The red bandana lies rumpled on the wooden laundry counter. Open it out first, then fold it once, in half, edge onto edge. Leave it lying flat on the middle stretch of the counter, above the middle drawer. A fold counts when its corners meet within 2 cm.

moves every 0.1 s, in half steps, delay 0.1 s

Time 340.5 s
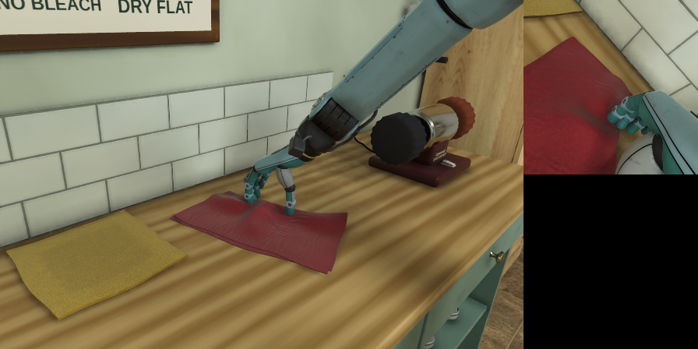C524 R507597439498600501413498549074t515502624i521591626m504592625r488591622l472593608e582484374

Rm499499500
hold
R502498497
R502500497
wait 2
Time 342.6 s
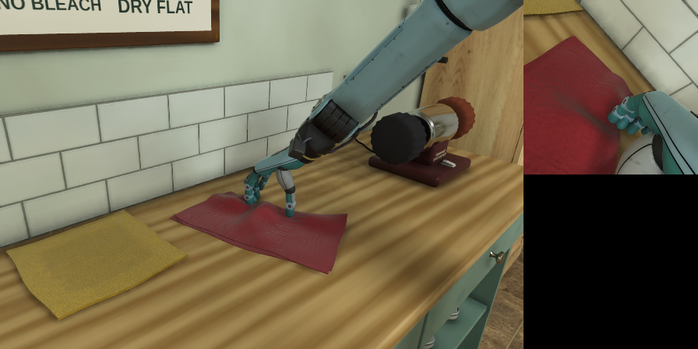C524 R507598439498600501413498549075t515502624i520591626m504591625r488591622l472593608e583484375

R501502498t501490500i501511500m500510500r500510500l500508496
R501500498t501489498i501511498m500512499r500510500l500508496
Rt501489497i500507498m500508500
R502500497t500491497i500502499r500504500
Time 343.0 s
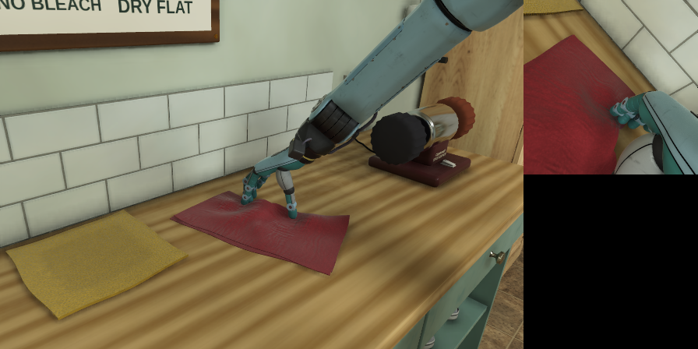C524 R507599439498600501413498549096t515491624i521605625m504604625r487604622l472602604e582485375

R501500498t500494498
R501500498t500500501i500501500
R501500498t500503501
R501502498
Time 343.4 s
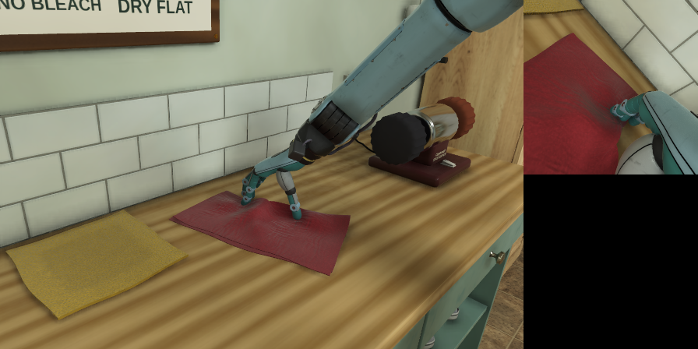C524 R507599439498600501413498549096t515484622i521604625m504606625r487607622l472604602e583485375

Rt500503501
Rt500503501
hold
R504502498t500503501
R505502496t500504501
R508502496
